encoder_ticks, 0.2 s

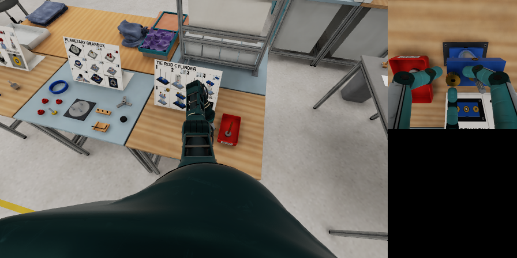R joints -13 44 39 -29 -112 -48, 547 56 960, -1 0 -100, 54 84 -1, 42, tips 0 -29 152, 25 15 152, -25 15 153. Torso joints 842. Base. Camera 95 14 1720, 48 11 -87, 21 -98 0
1900,2551,2490,1716,777,1496,42,0,-29,152,25,15,152,-25,15,153,842,0,0,2048

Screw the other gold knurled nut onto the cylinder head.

1882,2488,2617,1639,815,1308,42,0,-28,152,26,15,152,-26,15,152,842,0,0,2048
